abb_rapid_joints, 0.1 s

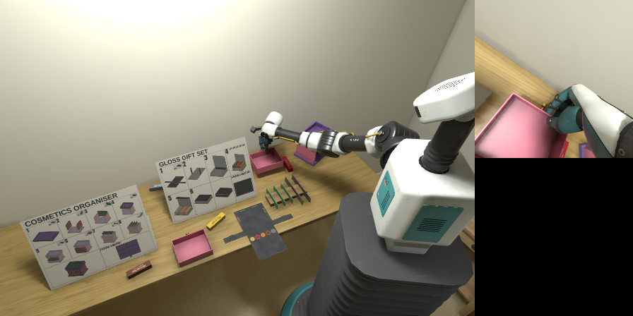R joints 26 41 48 23 -67 41, 415 -635 861, -13 26 -96, 42 -86 -30, 0, tips 15 38 125, 25 51 123, 4 52 124, -10 40 67, -22 39 59. Torso joints 451. Base. Camera 405 592 1981, 9 -71 -69, -99 -11 -2
MoveAbsJ [26.1,40.7,48.0,23.0,-67.0,40.9], vmax, fine, tool0;
g_MoveTo 0.0;
Set_thumb [14.7,38.2,125.0];
Set_index [24.7,51.3,123.4];
Set_middle [3.7,52.2,123.8];
Set_ring [-9.9,40.0,66.6];
Set_little [-21.7,39.2,59.3];
Set_torso [450.6];
Set_base [0.0,0.0,0.0];

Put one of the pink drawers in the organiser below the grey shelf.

MoveAbsJ [26.8,40.8,47.3,23.6,-67.6,40.5], vmax, fine, tool0;
Set_thumb [15.2,63.2,115.0];
Set_index [20.4,42.8,119.0];
Set_middle [3.7,46.2,119.6];
Set_ring [-9.9,40.0,66.7];
Set_little [-21.5,39.2,59.1];
